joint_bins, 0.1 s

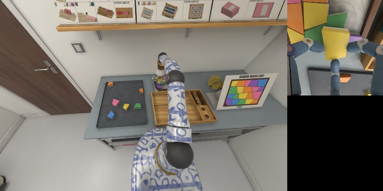R joints 9 66 15 43 -14 73 -157, 698 -46 80, 0 0 -100, -93 37 0, 38, tips 0 -30 133, 26 16 134, -17 10 129. Torso joints 588. Base. Camera 15 146 745, 61 -4 -79, -6 -100 0

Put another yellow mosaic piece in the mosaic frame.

128 127 128 129 128 128 128 41 128 128 128 128 128 128 128 128 128 128 128 112 128
